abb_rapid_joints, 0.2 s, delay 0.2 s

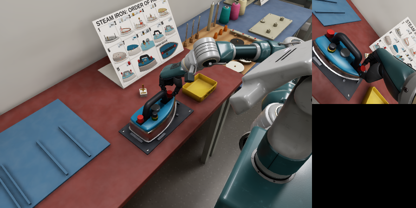R joints 100 86 -85 135 -104 71 -139, 421 -246 105, 1 -1 -100, 98 18 1, 7, tips 15 31 124, 15 62 125, 6 45 62, -11 43 56, -22 42 51. Torso joints 554. Base. Camera 113 308 707, 38 -57 -72, -83 -56 0
MoveAbsJ [100.0,86.1,-85.4,135.4,-103.9,71.5,-138.6], vmax, fine, tool0;
g_MoveTo 7.0;
Set_thumb [15.1,31.2,123.9];
Set_index [15.4,61.8,125.3];
Set_middle [6.5,44.6,62.3];
Set_ring [-10.5,42.5,56.2];
Set_little [-21.9,41.9,51.1];
Set_torso [554.3];
Set_base [0.0,0.0,0.0];

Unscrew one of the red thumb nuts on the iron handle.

MoveAbsJ [100.1,86.1,-85.3,135.4,-103.7,71.6,-138.7], vmax, fine, tool0;
g_MoveTo 9.7;
Set_thumb [15.8,28.9,124.0];
Set_index [15.5,63.7,125.7];
Set_middle [6.4,44.7,62.3];
Set_ring [-10.7,42.8,56.0];
Set_little [-21.4,41.9,50.9];
Set_base [-0.1,-0.1,0.0];
